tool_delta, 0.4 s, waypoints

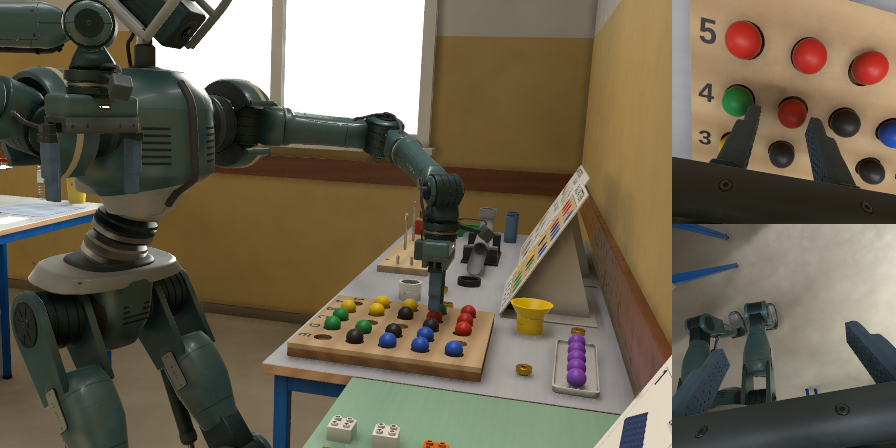R -313 129 952, 0 100 0, -59 0 -81, 110. L 202 368 1324, 0 100 0, -28 0 -96, 43. Base. Camera 431, 1 17 99, 100 -4 0

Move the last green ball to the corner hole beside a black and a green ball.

R500500500 L500455497500500500499 B500499500
